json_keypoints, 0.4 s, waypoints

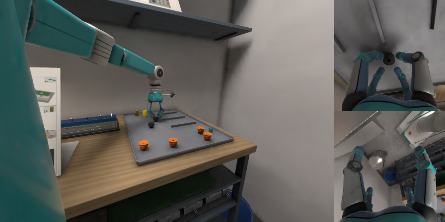R 448 -180 1045, 0 0 -100, 0 100 0, 126, tips 0 -73 123, 72 0 123, 0 72 123, -72 0 123. L 508 604 924, 0 0 -100, 23 -97 0, 39, tips 0 27 122, 25 0 122, 0 -25 122, -25 0 122. Base. Head 50 15. Camera 137 72 1118, 62 74 -26, 77 -64 0
{"right": {"points": [448.2, -180.5, 1164.8, 447.9, -253.5, 1044.8, 447.9, -107.4, 1044.9], "thumb": [0.0, -72.6, 123.2], "index": [72.4, 0.0, 123.3], "middle": [0.0, 72.4, 123.3], "ring": [-72.4, 0.0, 123.3]}, "left": {"points": [507.0, 603.4, 1043.6, 514.3, 575.2, 923.6, 500.8, 632.4, 923.7], "thumb": [0.0, 27.4, 121.8], "index": [24.7, 0.0, 121.8], "middle": [0.0, -24.8, 121.6], "ring": [-25.1, 0.0, 121.6]}, "base": [0.0, 0.0, 0.000], "head": [0.871, 0.262]}

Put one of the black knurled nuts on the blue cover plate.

{"right": {"points": [447.7, -180.7, 1165.5, 447.5, -253.6, 1045.4, 447.6, -107.5, 1045.6], "thumb": [0.0, -72.5, 123.2], "index": [72.3, 0.0, 123.3], "middle": [0.0, 72.3, 123.3]}, "left": {"points": [507.2, 603.4, 1027.8, 513.6, 578.2, 907.8, 502.1, 629.2, 907.9], "thumb": [0.0, 21.6, 122.8], "index": [20.0, 0.0, 123.0], "middle": [0.0, -19.7, 122.8], "ring": [-19.9, 0.0, 122.8]}, "base": [-0.5, 0.0, 0.000]}
